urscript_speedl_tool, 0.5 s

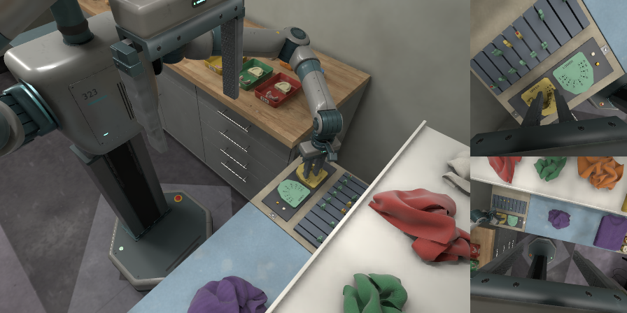R -52 264 293, 0 100 0, -65 0 -76, 128. L 278 855 618, 0 100 0, -96 0 -29, 28. Base. Camera 914, 0 77 63, 100 0 0

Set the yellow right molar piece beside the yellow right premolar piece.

speedl(in_tool([0.001, 0.000, 0.000, 0.00, 0.00, 0.00]), a=5) # right
rq_move(0) # right
speedl(in_tool([0.225, -0.083, -0.004, 0.11, 0.09, 1.52]), a=5) # left
rq_move(199) # left
set_base([0.000, 0.000, 0.000])
